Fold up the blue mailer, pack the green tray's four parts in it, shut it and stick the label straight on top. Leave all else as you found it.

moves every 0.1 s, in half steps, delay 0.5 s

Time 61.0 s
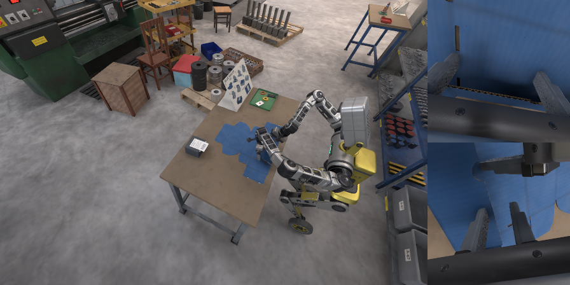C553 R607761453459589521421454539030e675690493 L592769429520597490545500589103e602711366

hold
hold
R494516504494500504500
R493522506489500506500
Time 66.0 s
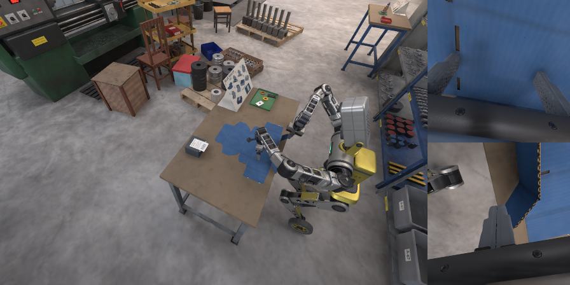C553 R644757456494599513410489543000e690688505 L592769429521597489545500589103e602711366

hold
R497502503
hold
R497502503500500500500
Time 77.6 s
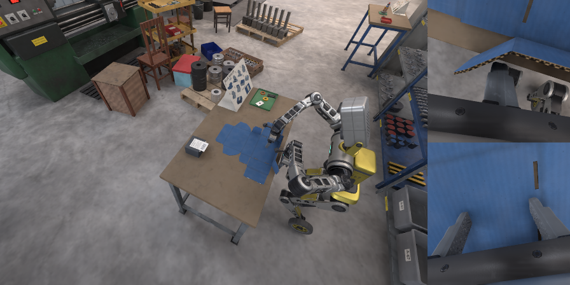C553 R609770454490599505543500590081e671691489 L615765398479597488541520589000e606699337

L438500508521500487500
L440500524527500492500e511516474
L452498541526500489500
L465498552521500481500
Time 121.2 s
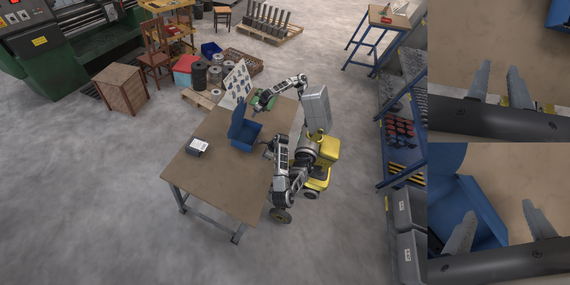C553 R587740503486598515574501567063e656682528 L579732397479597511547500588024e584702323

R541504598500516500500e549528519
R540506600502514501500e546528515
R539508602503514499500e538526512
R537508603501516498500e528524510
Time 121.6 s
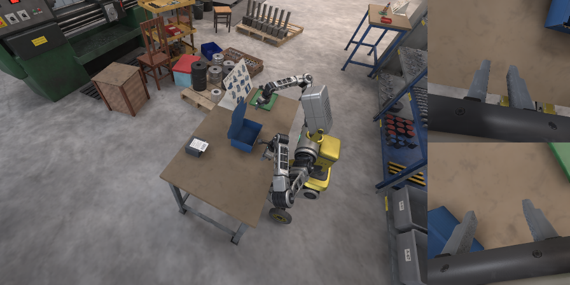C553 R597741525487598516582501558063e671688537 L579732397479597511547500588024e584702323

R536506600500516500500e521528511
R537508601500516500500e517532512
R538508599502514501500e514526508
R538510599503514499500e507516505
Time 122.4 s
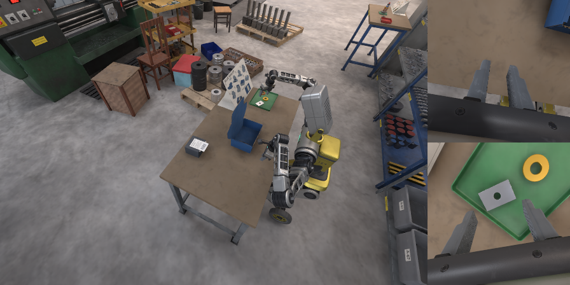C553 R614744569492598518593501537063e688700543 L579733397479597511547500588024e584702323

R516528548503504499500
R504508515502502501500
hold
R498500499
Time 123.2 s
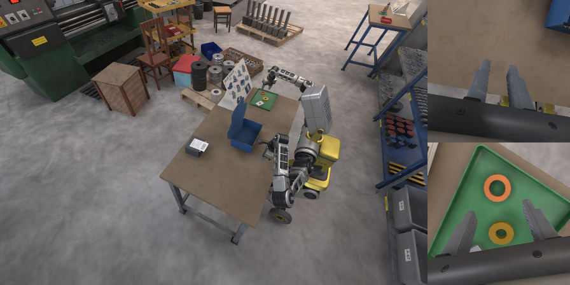C553 R626754600495598520597500525063e686707545 L579733397479597511547500588024e584702323

R498500499
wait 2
R496526514
R493550527
R493556525
R495546517
R498538510
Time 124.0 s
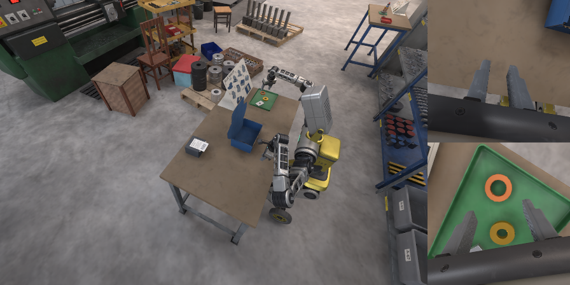C553 R626754600495598520597500525063e686707545 L579733397479597511547500588024e584702323

R498534504
R499520502
hold
hold
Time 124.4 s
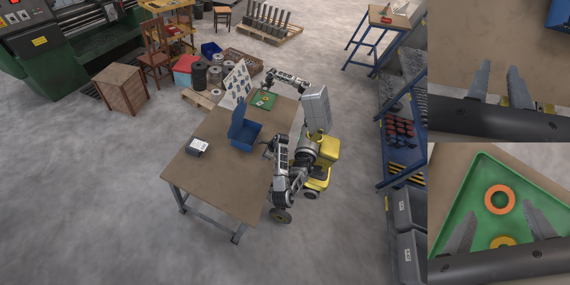C553 R625762604495598520597500524063e682709546 L579733397479597511547500588024e584702323

R500500500500500500460
R500500500500500500460
R500500500500500500460
R501500498500500500490
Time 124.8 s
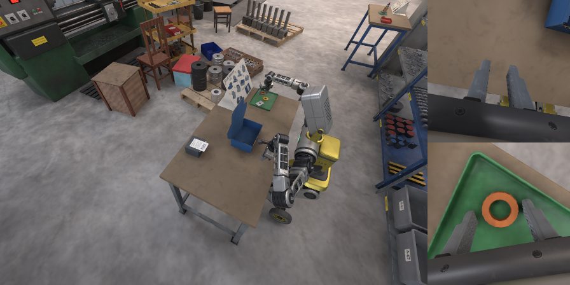C553 R624769605495598520597500525064e681712546 L579733397479597511547500588024e584702323

R501500498500500500490
R500500500500500500490
hold
hold
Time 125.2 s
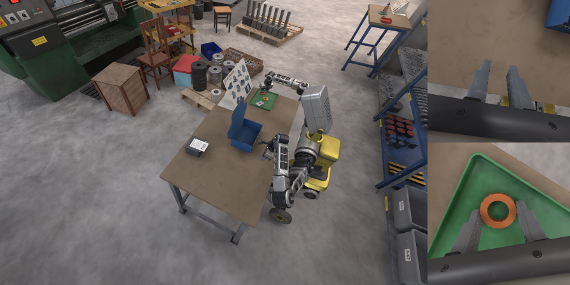C553 R624769605495598520597500525047e681712546 L579733397479597511547500588024e584702323

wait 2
R500472500
R500442500500498500500
R499414497500494500500
R498404490500490500500
R489414465500488500500
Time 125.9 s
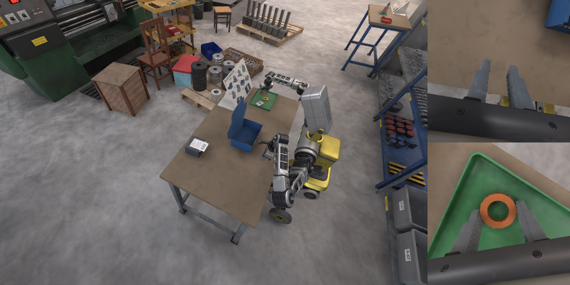C553 R624769605495598520597500525047e681712546 L579733397479597511547500588024e584702323

R480436435500486500500
R471464414500484500500e530484495
R467484403500484500500e523486497
R465496398498486499500
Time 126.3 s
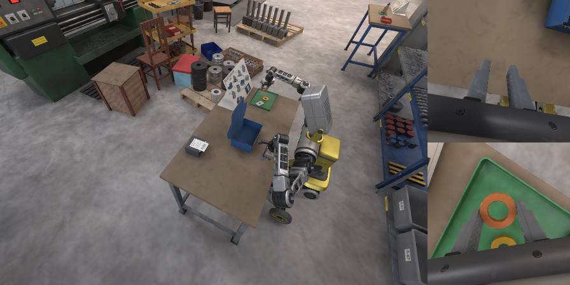C553 R624755605494598520596500528047e681709546 L579733397479597511547500588024e584702323

R464498396498486499500
R464496396498484499500
R466494396498484499500
R466496396497486501500e487482495
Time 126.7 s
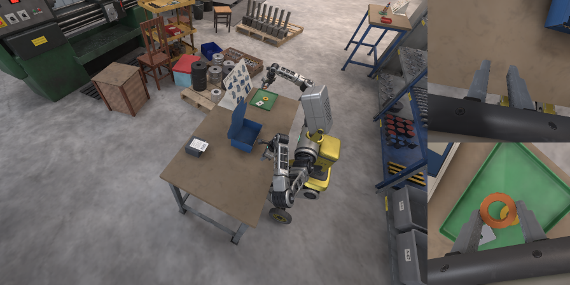C553 R619743589491598520592500538047e685704545 L579732397479597511547500588024e584702323

R466498396497486501500e481478494
R464496396500484500500e473478493
R461498397500484500500e463478491
R461496398498486499500e457476488
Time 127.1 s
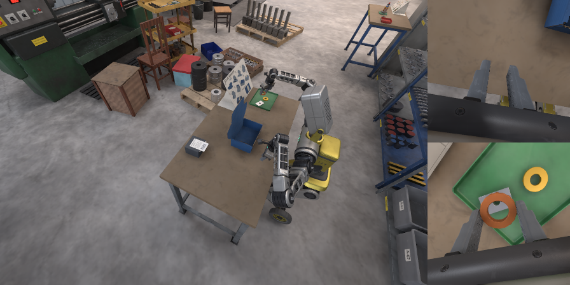C553 R612742567490598519587500549047e687703544 L579733397479597511547500588024e584702323

R461496398498486499500e450474485
R458498400500484500500e445474481
R455496401499484502500e441474475
R452496403497486501500e435474470
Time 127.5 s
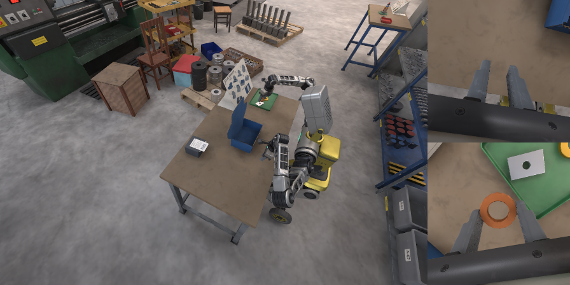C553 R603741541487598517580500559047e681697542 L579733397479597511547500588024e584702323

R447498406498486499500e428476465
R444500407500484500500e426480460
R443500408499484502500e428484454
R443498410499484502500e428488450
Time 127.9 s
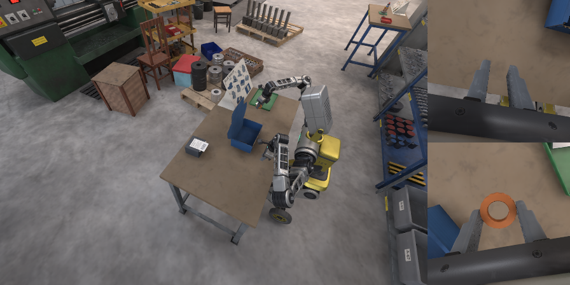C553 R595741522486598516574500567047e672693539 L579733397479597511547500588024e584702323

R441498410500486500500e426494444
R441500410500486500500e428496439
R442502412499484502500e435500438
R445518420499484502500e441510440
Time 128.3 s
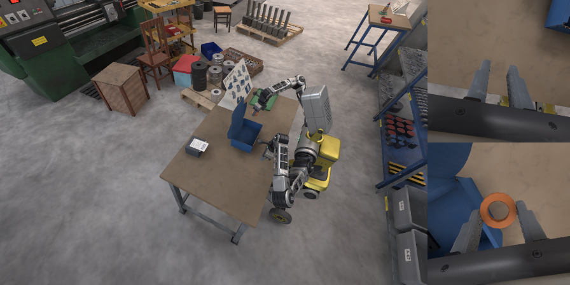C553 R584740501485598514566500575047e656688531 L579733397479597511547500588024e584702323

R450540433499486502500e446520449
R462570462499488502500
R475590492500492500500
R485592509500494500500
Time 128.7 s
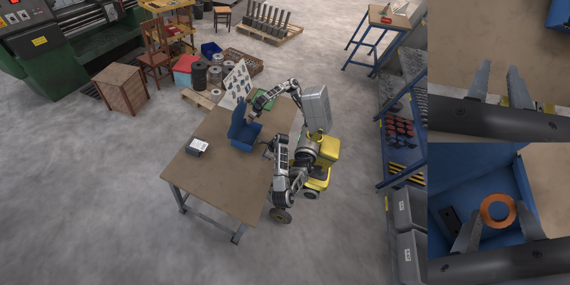C553 R571740481484598512557500582047e640686519 L579733397479597511547500588024e584702323

R491578507
R496558505e492522503
R500538500
R502518501
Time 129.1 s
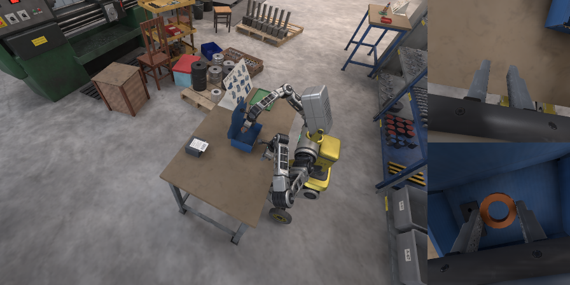C553 R561752469482598510549500587047e628690508 L579732397479597511547500588024e584702323

hold
R499500502
hold
R500500500500500500514
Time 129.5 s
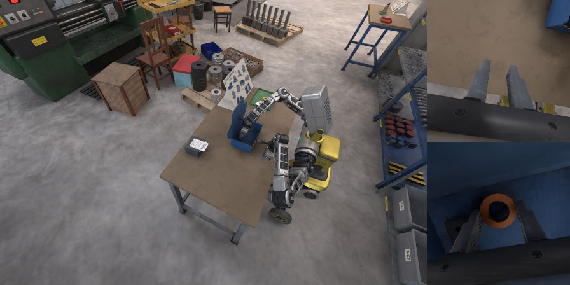C553 R559767470482598509547500588047e624699509 L579733397479597511547500588024e584702323

R500498500500500500511
hold
R500500500
R500494500
R500454500
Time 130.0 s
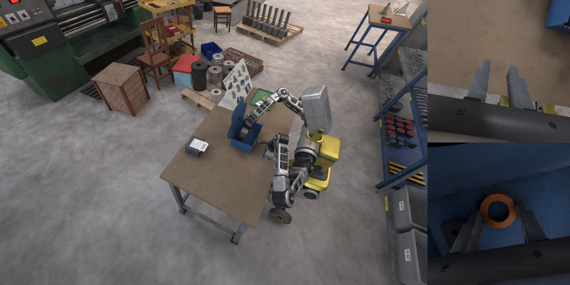C553 R559769470482598509547500588047e624699509 L579733397479597511547500588024e584702323

R502412501
R504394502500502500500e519452491
R506398507500506500516e520452489
R523420534500512500500
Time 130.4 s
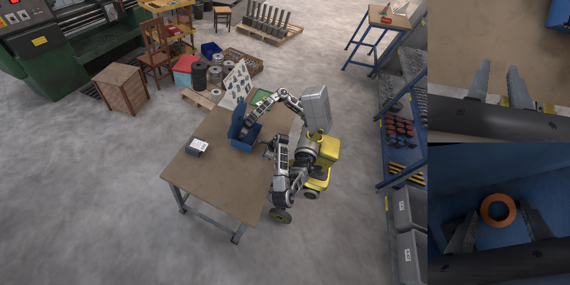C553 R559769470482598509547500588058e624699509 L579733397479597511547500588024e584702323

R542450566500516500500
R553478584500516500500
R558496588500514500500e566494565
R561504591501514498500e569498562
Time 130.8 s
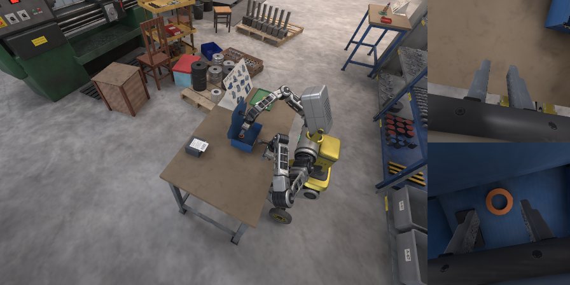C553 R560753470482598509548500588058e627693509 L579733397479597511547500588024e584702323

R560506593501516498500e571506558
R559506590501516498500e571512552
R558506588500514500500e574514547
R557506590500514500500e575518543
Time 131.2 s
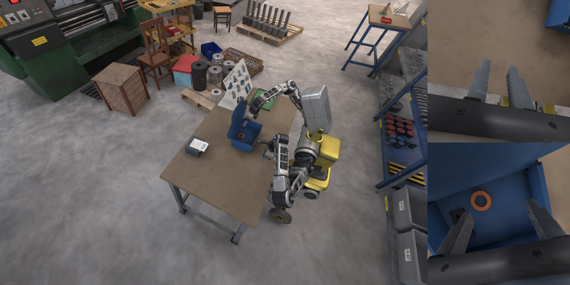C553 R568741482482598511556501583074e637687517 L579733397479597511547500588024e584702323

R558504592501514498500e573520538
R561504591501514498500e573524533
R561504591500514500500e573528529
R560506593500516500500e571526522
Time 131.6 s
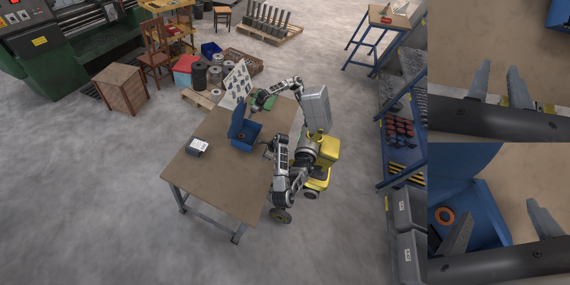C553 R581742503484598513566500576074e653688530 L579733397479597511547500588024e584702323

R558504592501516498500e566528517
R559502590501514498500e562530513
R559504590501514498500
R559506590500514500500
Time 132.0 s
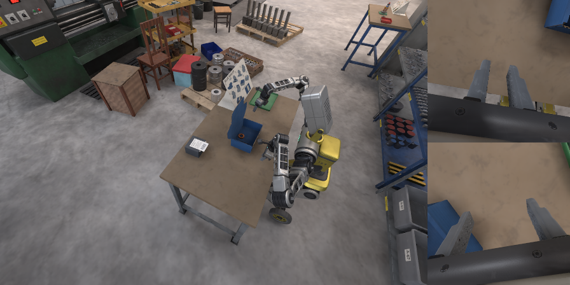C553 R594743523485598515573501568074e670693539 L579732397479597511547500588024e584702323

R557508592502514501500
R557514592503514499500
R557524590501512498500
R555536584500510500500
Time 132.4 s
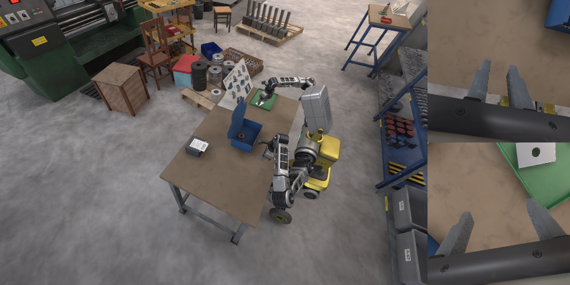C553 R607744543487598516580501560074e685699543 L579733397479597511547500588024e584702323

R551544574500508500500e531524498
R531530546
hold
hold
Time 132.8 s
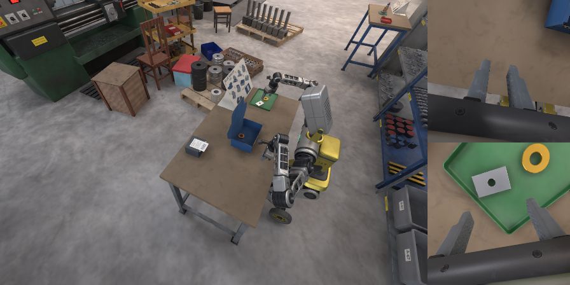C553 R620746563489598518586501551074e696707545 L579733397479597511547500588024e584702323

hold
R492524514
R484548528
R484554528
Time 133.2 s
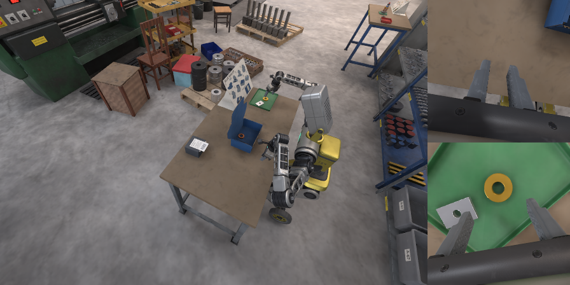C553 R630753579490598517589501546074e702712544 L579732397479597511547500588024e584702323

R488548517
R496542509
R498534504
R500520500
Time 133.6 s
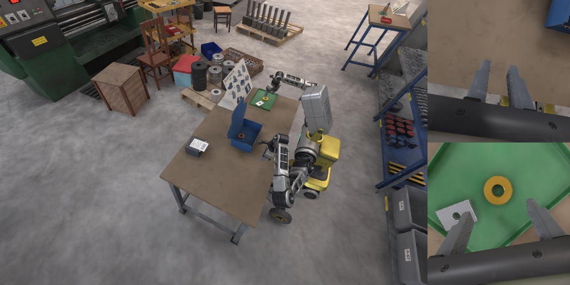C553 R629755580490598518589500546074e701712545 L579733397479597511547500588024e584702323

hold
hold
R500498500500500500460
R500498500500500500460
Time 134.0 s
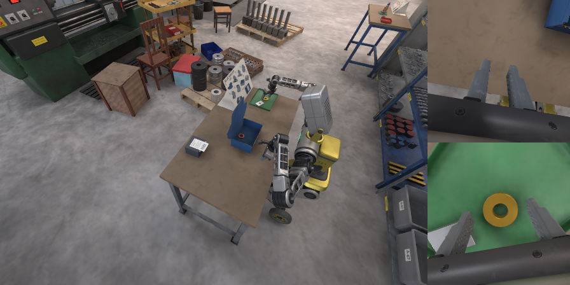C553 R627766584490598518589500546074e698714546 L579733397479597511547500588024e584702323

R500500500500500500460
R500500500500500500490
R500500500500500500490
R500500500500500500490
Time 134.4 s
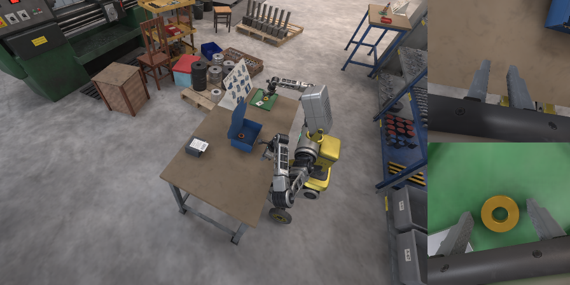C553 R627769584490598518589500546074e698714546 L579733397479597511547500588024e584702323

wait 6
R502500501
hold
hold
hold
R500470500
R500440500
R497412497502496501500e495472496
R494400489500492500500
R480412461500490500500
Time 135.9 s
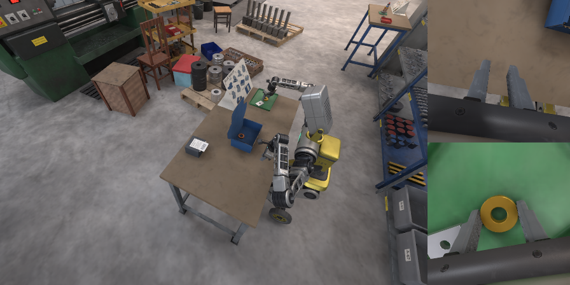C553 R627769584490598518589500546049e698715546 L579733397479597511547500588024e584702323

R466440431500488500500
R460468411501486498500
R457486401500486500500
R454496398500488500500e477478497
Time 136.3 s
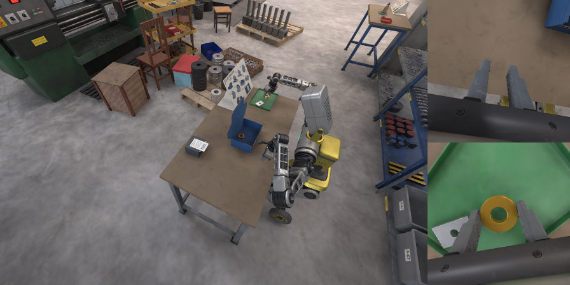C553 R627758584490598518588500547049e698712545 L579733397479597511547500588024e584702323

R454498398498488499500e471474496
R455496396498486499500e463472495
R457496397499486502500e462470492
R457496397499488502500
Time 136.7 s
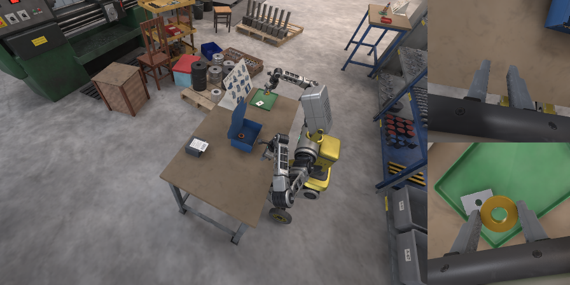C553 R620743571489598518584500555049e695706544 L579733397479597511547500588024e584702323

R456498399497488501500
R456498399498488499500
R454496398500486500500e436464477
R454496398500486500500e432464471
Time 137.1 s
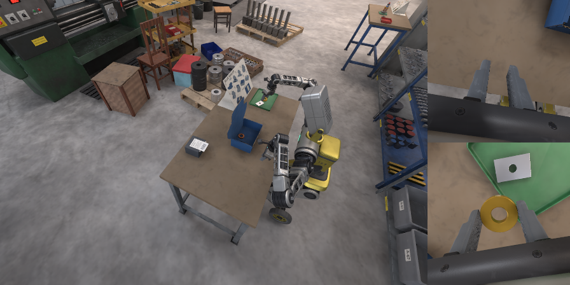C553 R611742548487598516578499563049e689701544 L579732397479597511547500588024e584702323

R454496398499488502500e429470468
R454496400497488501500e429472463
R455496401500486500500
R454494400500486500500
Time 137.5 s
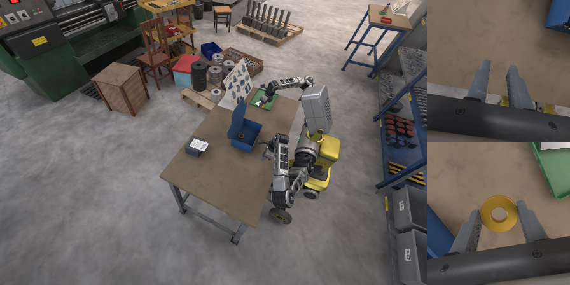C553 R601742526486598515572500570049e677695541 L579733397479597511547500588024e584702323

R454496400499488502500
R455496401499488502500e432484441
R457498401499488502500e436486436
R458508406500488500500e438496437
